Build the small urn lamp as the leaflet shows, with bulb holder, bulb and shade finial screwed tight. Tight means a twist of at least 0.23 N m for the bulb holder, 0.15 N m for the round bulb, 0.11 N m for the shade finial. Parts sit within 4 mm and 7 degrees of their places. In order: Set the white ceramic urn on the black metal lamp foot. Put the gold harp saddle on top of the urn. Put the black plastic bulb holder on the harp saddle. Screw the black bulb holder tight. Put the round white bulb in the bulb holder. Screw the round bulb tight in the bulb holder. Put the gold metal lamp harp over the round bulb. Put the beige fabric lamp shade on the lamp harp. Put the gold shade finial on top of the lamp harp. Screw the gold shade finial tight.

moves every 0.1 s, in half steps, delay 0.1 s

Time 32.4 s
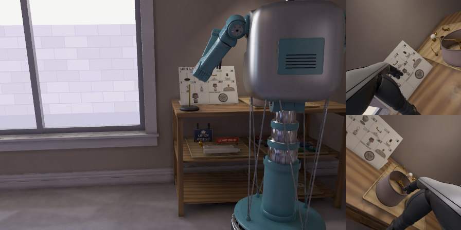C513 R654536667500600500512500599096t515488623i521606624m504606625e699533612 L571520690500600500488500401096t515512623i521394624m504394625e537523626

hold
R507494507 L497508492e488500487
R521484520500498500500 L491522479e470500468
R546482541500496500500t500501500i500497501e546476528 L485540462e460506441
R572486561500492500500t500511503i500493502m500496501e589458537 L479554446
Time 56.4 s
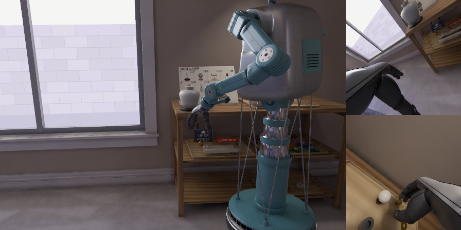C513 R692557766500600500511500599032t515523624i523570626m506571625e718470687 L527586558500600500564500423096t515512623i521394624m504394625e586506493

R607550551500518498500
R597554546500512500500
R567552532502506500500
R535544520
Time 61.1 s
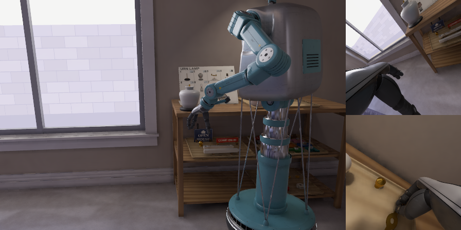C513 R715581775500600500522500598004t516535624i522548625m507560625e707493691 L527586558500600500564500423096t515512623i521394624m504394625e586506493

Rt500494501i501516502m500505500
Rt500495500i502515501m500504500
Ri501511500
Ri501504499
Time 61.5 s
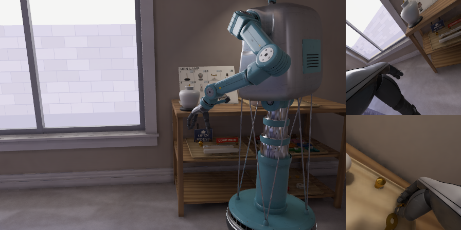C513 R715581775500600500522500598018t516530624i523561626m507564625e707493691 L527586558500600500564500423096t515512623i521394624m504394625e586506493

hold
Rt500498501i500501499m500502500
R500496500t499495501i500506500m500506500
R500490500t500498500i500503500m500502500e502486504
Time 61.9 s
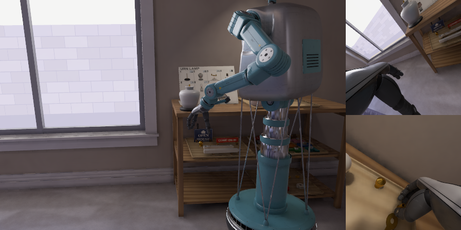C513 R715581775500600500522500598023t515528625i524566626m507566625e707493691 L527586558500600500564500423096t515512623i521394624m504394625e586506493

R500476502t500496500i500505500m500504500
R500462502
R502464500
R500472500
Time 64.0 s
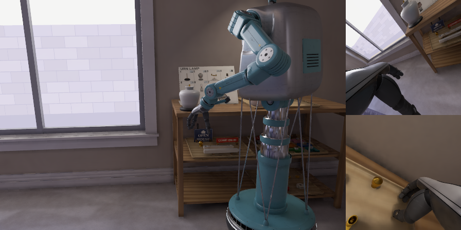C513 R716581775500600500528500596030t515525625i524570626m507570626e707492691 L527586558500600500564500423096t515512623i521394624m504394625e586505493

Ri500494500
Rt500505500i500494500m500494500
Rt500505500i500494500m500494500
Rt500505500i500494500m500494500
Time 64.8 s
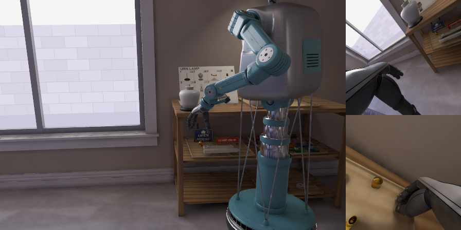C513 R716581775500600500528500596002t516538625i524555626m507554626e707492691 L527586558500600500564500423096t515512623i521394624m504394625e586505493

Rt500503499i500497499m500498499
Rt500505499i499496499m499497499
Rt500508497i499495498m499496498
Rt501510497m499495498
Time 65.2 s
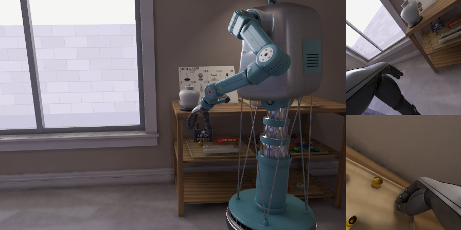C513 R716581775500600500528500596000t515542624i524550625m506550625e707492691 L527586558500600500564500423096t515512623i521394624m504394625e586505493

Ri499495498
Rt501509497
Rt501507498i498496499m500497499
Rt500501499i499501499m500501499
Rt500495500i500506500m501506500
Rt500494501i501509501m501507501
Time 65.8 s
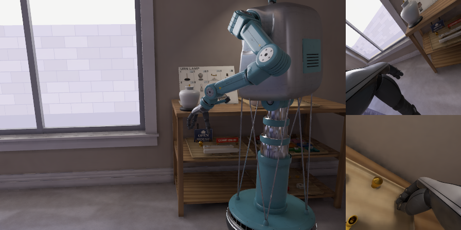C513 R716581775500600500528500596000t515542624i524552625m506552624e707492691 L527586558500600500564500423096t515512623i521394624m504394625e586505493

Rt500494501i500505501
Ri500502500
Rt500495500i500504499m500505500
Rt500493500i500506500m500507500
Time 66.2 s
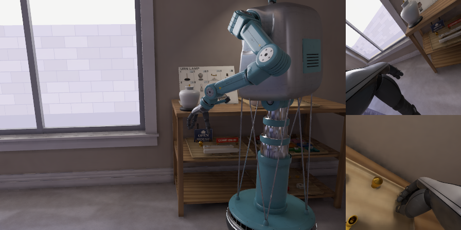C513 R716581775500600500528500596008t515536624i524558625m507558626e707492691 L527586558500600500564500423096t515512623i521394624m504394625e586505493

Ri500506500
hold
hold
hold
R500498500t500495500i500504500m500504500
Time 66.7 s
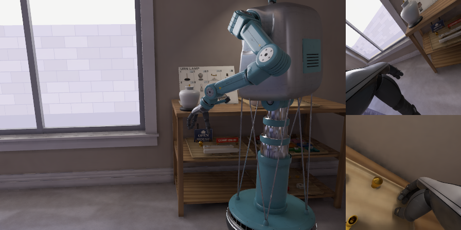C513 R716581775500600500528500596019t515530624i524564625m507564626e707492691 L527586558500600500564500423096t515512623i521394624m504394625e586505493

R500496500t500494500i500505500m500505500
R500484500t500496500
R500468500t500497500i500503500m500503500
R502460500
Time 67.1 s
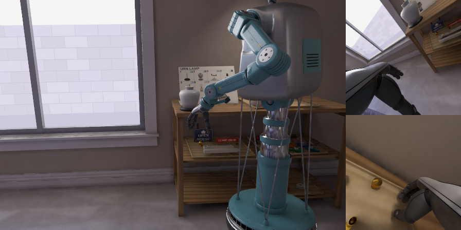C513 R716578775500600500528500596029t515525624i524569625m507569626e709489691 L527586558500600500564500423096t515512623i521394624m504394625e586505493

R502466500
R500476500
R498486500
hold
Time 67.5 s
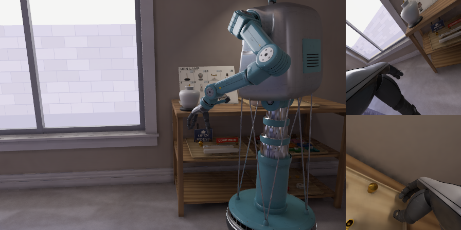C513 R716572775500600500528500596031t515524624i524570625m507570626e712485690 L527586558500600500564500423096t515512623i521394624m504394625e586505493

hold
hold
R489492491500494500500
R478484483500486500500
R458484469500474500500
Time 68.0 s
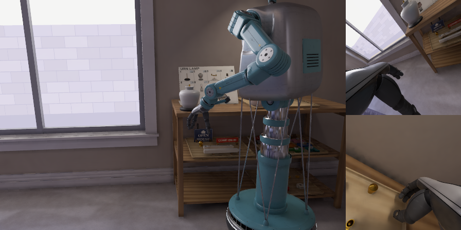C513 R715571774500600500525500597031t515524624i524570625m507570626e714482689 L527586558500600500564500423096t515512623i521394624m504394625e586505493

R438492456500460500500
R427500449498454500500
R429506451498456502500
R445510463500466502500
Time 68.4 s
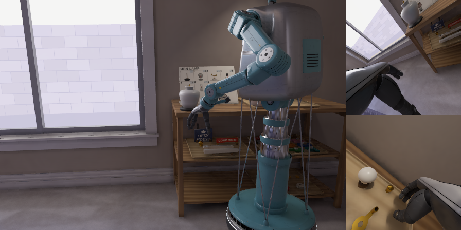C513 R702569765500600500498500600032t515524624i524570625m507570626e718475687 L527586558500600500564500423096t515512623i521394624m504394625e586505493

R465514476500480500500
R483512490
hold
hold
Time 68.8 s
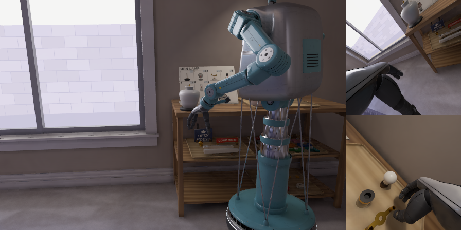C513 R695572761500600501485500599032t515524624i524570625m507570626e718475687 L527586558500600500564500423096t515512623i521394624m504394625e586505493

R500502500
hold
hold
hold
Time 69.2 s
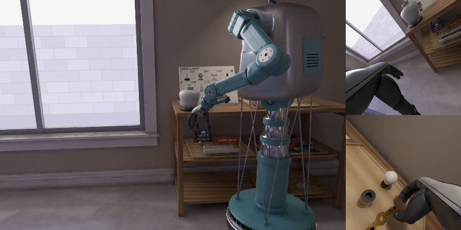C513 R695572761500600500485500599032t515524624i524570625m507570626e718475687 L527586558500600500564500423096t515512623i521394624m504394625e586505493

R500506500
R500512500
R500524500
R500530498498500500500
R500534498
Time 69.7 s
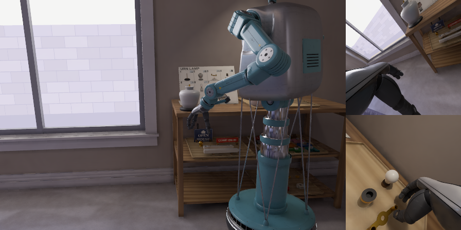C513 R695576761500600500485500599032t515524624i524570625m507570626e716479688 L527586558500600500564500423096t515512623i521394624m504394625e586505493

R500528500
R500520500
R500510500
hold
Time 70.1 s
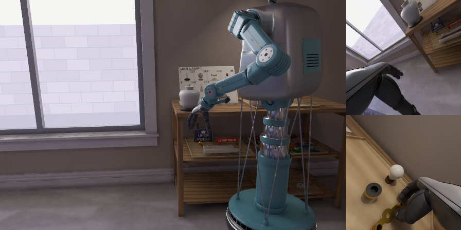C513 R695581761500600499485501599032t515524624i524570625m507570626e715482688 L527586558500600500564500423096t515512623i521394624m504394625e586505493

hold
hold
Rt500504500i500497500m500496500
Rt500506500i500495500m500494500
Rt500506500i500495500m500494500
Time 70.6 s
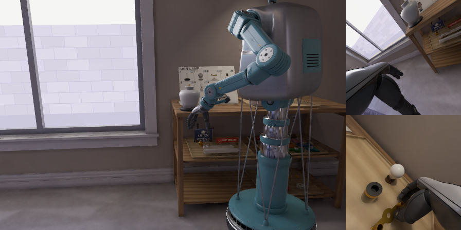C513 R695581761500600499485501599026t515527624i524567625m507567626e715482688 L527586558500600500564500423096t515512623i521394624m504394625e586505493

Rt500505500i500495500m500494500
Rt500504500i500495500m500494500
Rt500504500i500495500m500494500
Rt500505500i500495500m500494500
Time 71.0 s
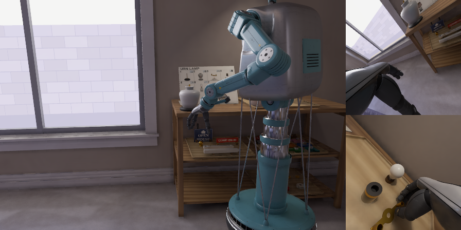C513 R695581761500600499485501599013t515532624i524561625m507559626e715482688 L527586558500600500564500423096t515512623i521394624m504394625e586505493

Rt500505500i500495500m500494500
Rt500505500i500495500m500494499
Rt500500499i500494500m499498499
Ri500494500
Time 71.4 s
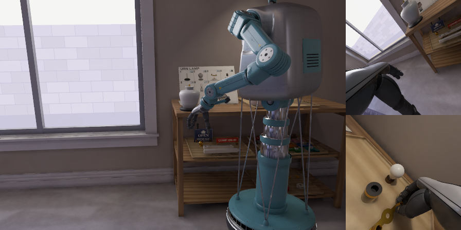C513 R695581761500600499485501599005t515535625i524555626m507555626e715482688 L527586558500600500564500423096t515512623i521394624m504394625e586505493

Rt500504499i499499499m499497499
Rt501509498i499499498m500496498
Rt501511498m500495499
Ri499498499m500495498
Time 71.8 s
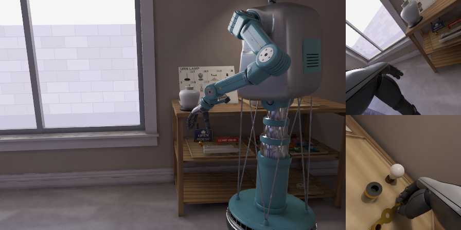C513 R695581761500600499485501599003t515537624i524555625m506554626e715482688 L527586558500600500564500423096t515512623i521394624m504394625e586505493

Rt500508498i499496499
R500498500
R502494502
R502482502
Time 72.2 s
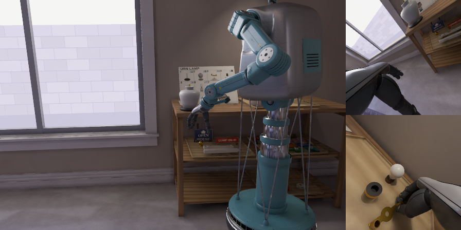C513 R696581761500600499485501599003t516537625i524555625m506554626e715482688 L527586558500600500564500423096t515512623i521394624m504394625e586505493

R500464502
R500456500
R500458500
R498470500
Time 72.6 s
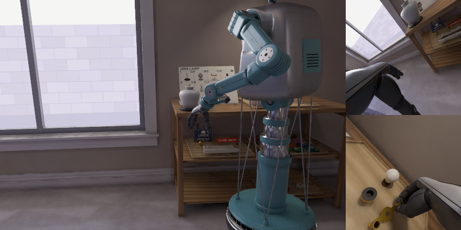C513 R696573761500600500485500599003t516537625i524555625m506554626e717476687 L527586558500600500564500423096t515512623i521394624m504394625e586505493

hold
R500498498
hold
hold
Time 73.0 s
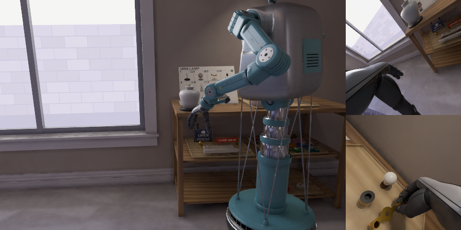C513 R695571761500600500485500599003t516537625i524555625m506554626e718474687 L527586558500600500564500423096t515512623i521394624m504394625e586505493

R496478499
R485456496
R460430487500496500500
R434418474500494500500t499508498
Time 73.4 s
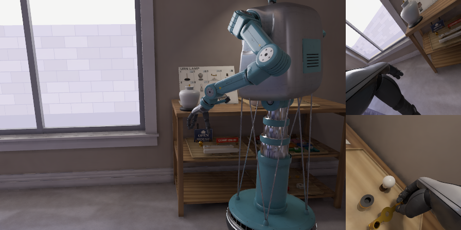C513 R692563760500600500484500599003t516537625i524555625m506554626e719468686 L527586558500600500564500423096t515512623i521394624m504394625e586505493

R413414467500492500500
R398422461500490500500t499510497
R390430458498490500500t499511496m500494497e505492493
R387436454498490500500i499496498
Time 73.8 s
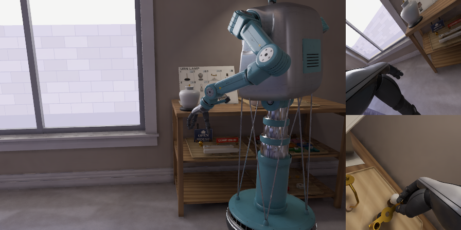C513 R671546752500600500478500598002t515537625i524555625m507554626e721462683 L527586558500600500564500423096t515512623i521394624m504394625e586506493

R383444451498490502500
R382452449500490502500
R383458451500490500500
R383462451500488500500
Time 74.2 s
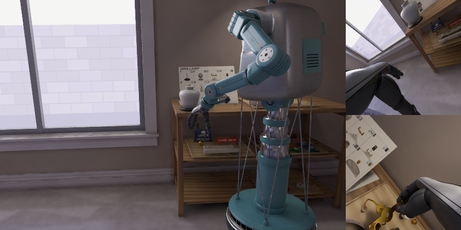C513 R647535742500600500471500596002t515537624i524554625m507554626e718468687 L527586558500600500564500423096t515512623i521394624m504394625e586506493

R380464449498488500500
R378466447498490500500
R378470447500490500500e410572550
R376474447500490500500e393562548
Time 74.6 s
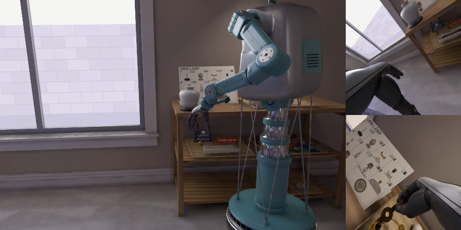C513 R621528731500600500464500593002t515537624i524554625m507554626e704483697 L527586558500600500564500423096t515512623i521394624m504394625e586506493

R376476445500490500500
R376480445500490500500
R376480447500490500500
R375480450500490500500
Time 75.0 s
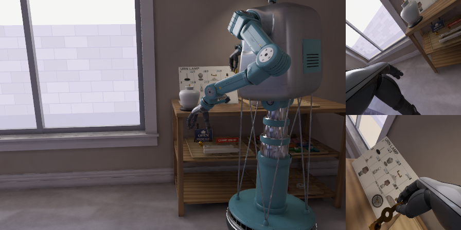C513 R595524720500600500457500590002t515537624i524554625m507554626e677494704 L527586558500600500564500423096t515512623i521394624m504394625e586506493

R373482452500490500500e366508505
R373486452500490500500e368500495
R373490450500490502500e375496484
R374496448500490502500e380496475
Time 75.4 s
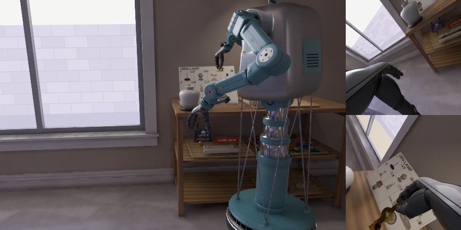C513 R568520710500600500451501587002t515537624i524554625m507554626e649494703 L527586558500600500564500423096t515512623i521394624m504394625e586506493

R374502446500488502500e385492464
R376510447500488502500e389492456
R376518447500490502500e396490447
R381530451500490502500
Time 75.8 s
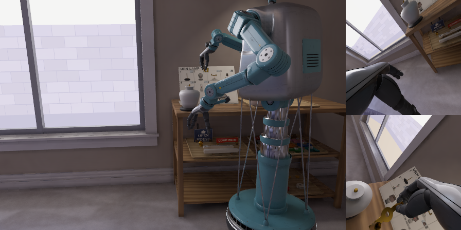C513 R542522698501600499444501583002t515537624i524554625m507554626e625492694 L527586558500600500564500423096t515512623i521394624m504394625e586506493

R387546456500492502500
R402560462500494502500e427494435
R438558474e454492458
R470546488e482494482
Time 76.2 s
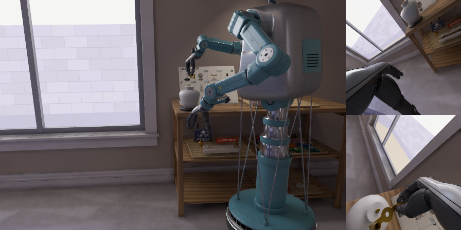C513 R522533690501600500441501581002t515537624i524554625m507554626e609490682 L527586558500600500564500423096t515512623i521394624m504394625e586506493

R492528499e496496499
R498514502e501494506
R501506504t500509497i499497499m499494497e503492508
Rt500507498i499498500e503492506
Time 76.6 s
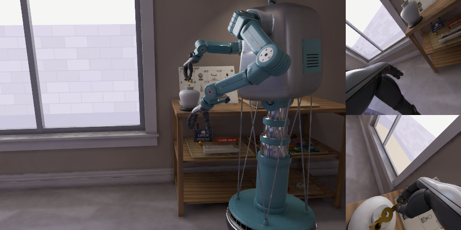C513 R521537690500600500441500581002t515537624i524554625m507554626e609489682 L527586558500600500564500423096t515512623i521394624m504394625e586506493

R500500502
Rm499495498
hold
hold
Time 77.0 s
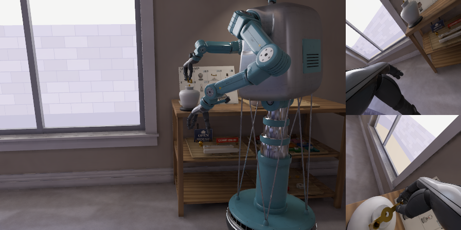C513 R521537690500600500441500581002t515537625i524555626m506553626e609489682 L527586558500600500564500423096t515512623i521394624m504394625e586506493

R501504504496500501500
R499508508490500499500e501492504
R500514512484500498500e499486506
R498516514482500498500e499484504
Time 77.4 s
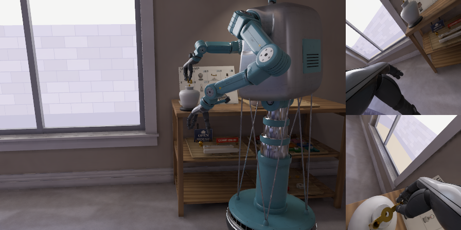C513 R521539691500600493441506580002t515537625i524555626m506553626e609487683 L527586558500600500564500423096t515512623i521394624m504394625e586506493

R498516512484500500500e498490502
R497512506488500500500t500509497i499496498e498494500
R498510502t499508498i500497499e498496498
R500506500e498494500
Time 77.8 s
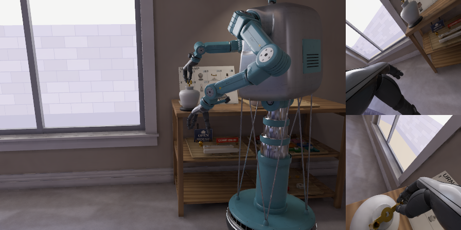C513 R521542693501599484441513580002t515537624i524555625m506553626e608486683 L527586558500600500564500423096t515512623i521394624m504394625e586506493

R501502496
R501502496i499497499
R501500494502500502500
R501500494506500501500
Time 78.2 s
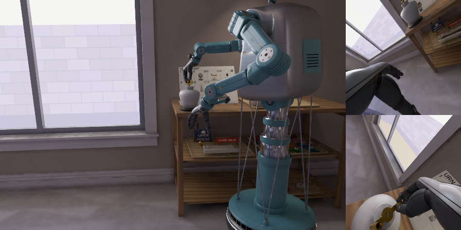C513 R521542692500599485441512580001t515538625i524555626m506553626e609485683 L527586558500600500564500423096t515512623i521394624m504394625e586506493

R501498496512500502500
R501498496515500504500
R502502498512500502500
R502506498508500501500
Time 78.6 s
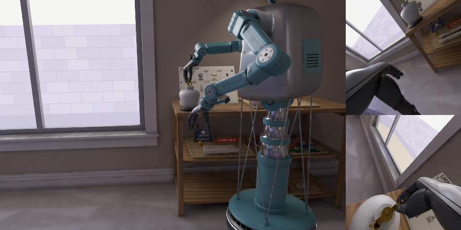C513 R521542691499600494441504580002t515538625i524555626m506553626e610486684 L527586558500600500564500423096t515512623i521394624m504394625e586506493

R500508498
R500508500502500500500
hold
hold
